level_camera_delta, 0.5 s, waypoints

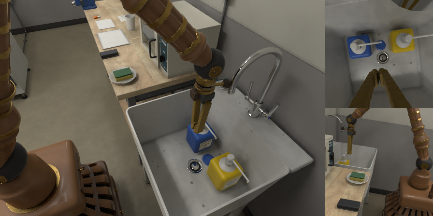R 142 651 508, 1 100 1, 39 1 -92, 0. Camera 1531, -1 72 69, 100 1 0

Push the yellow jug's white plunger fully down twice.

R574503413499500501501
